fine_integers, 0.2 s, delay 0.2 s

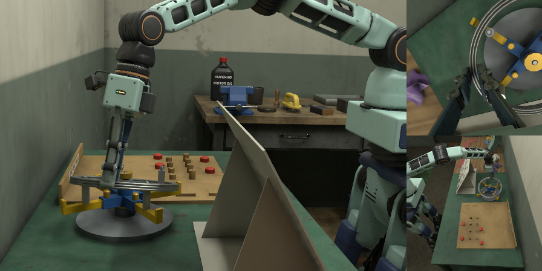R 706 274 983, 19 21 -96, -21 -95 -25, 14. Base. Camera 640 1147 1249, -12 -97 -21, -99 11 4
70557,27429,98324,-28794,3449,-2403,1445,0,0,0

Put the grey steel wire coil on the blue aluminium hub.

70590,27679,97451,-29342,3330,-2379,0,-14,-12,-5
